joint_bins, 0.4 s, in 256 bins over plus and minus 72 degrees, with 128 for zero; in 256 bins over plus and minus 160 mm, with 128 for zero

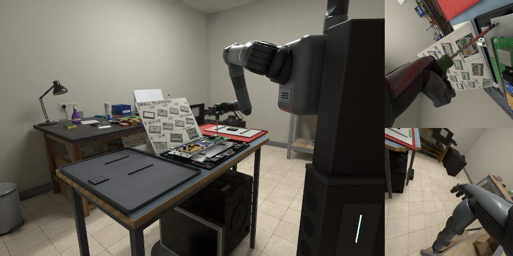R joints 79 119 -103 114 109 -28 -12, 469 -515 183, 0 0 -100, 98 21 0, 96, tips 17 -26 116, 31 121 114, 6 122 115, -20 122 111. L joints 100 33 -142 86 81 -102 67, 547 374 179, -63 77 -12, -78 -62 11, 0, tips 23 -35 94, 25 -44 67, 6 -40 67, -13 -39 60. Torso joints 731. Base. Camera -684 453 370, 98 2 -22, 1 -100 -1

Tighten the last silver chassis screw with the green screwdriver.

129 129 129 128 128 127 128 255 128 128 128 128 128 128 128 128 128 128 128 128 126 145 134 147 89 130 125 0 128 128 128 128 128 128 128 128 128 128 128 128 124 128 128 128
